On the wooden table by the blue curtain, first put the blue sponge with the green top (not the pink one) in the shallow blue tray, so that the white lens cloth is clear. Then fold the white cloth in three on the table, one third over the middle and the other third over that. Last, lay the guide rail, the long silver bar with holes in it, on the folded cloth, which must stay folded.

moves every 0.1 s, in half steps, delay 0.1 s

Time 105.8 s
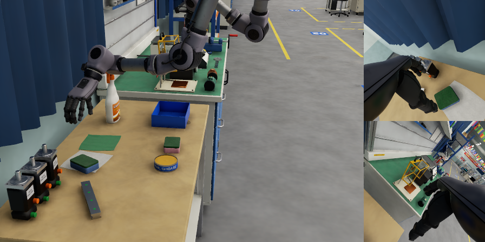C523 R515598750505600507493493599096t515488623i526605624m505606625r484606622l460602603e590582713 L412640584500600500559500581082t515502625i525405626m505404625r485405622l462407608e506583583

R500552500e502546496 L500554500e500544502
R500554500e505546494 L500552500e500544502
R500546500e502544498 L500544500e500542500
R500540500e500542500 L500540500e500542500
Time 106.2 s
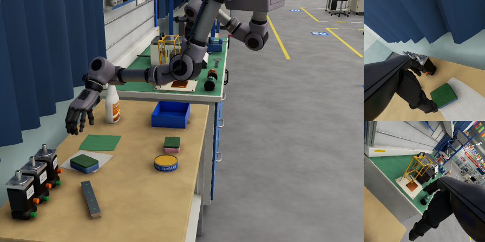C523 R515609750505600507493493600096t515488623i526605624m505606625r484606622l460602603e591592712 L412650584500600500559500581082t515502625i525405626m505404625r485405622l462407608e506593583

R500540500e500542500 L500542500e500542500
R500540500e500542500 L500540500e500542500
R500544500e500542500 L500544500e500542500
R500540500e500542500 L500540500e500542500
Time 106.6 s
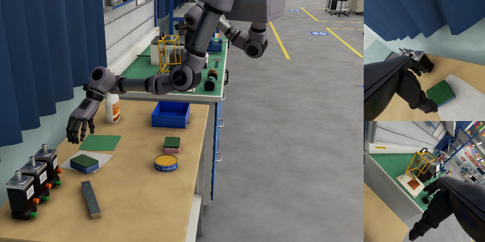C523 R515618750505600507493493599096t515488623i526605624m505606625r484606622l460602603e591601712 L412659584500600500559500581082t515502625i525405626m505404625r485405622l462407608e506602583

R500542500e500542500 L500540500e500542500
R500542500e500544502 L500542500e500544500
R500540500e500542502 L500540500e500544500
R500530500e495540506 L500532500e500542498
